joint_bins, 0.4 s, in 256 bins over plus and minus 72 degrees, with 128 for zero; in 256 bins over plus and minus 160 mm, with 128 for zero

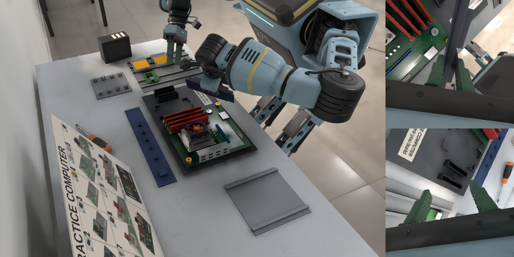R joints 112 49 -78 129 -106 67 -55, 463 -92 123, 32 46 -83, 59 59 56, 68. L joints 126 53 -89 113 123 -81 11, 413 161 150, -30 -42 -86, -67 -55 50, 20. Torso joints 354. Base. Camera 811 910 732, -29 -69 -66, -92 40 -2

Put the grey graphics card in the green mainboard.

131 128 127 124 132 135 134 157 135 128 125 130 125 123 119 24 125 128 128 128
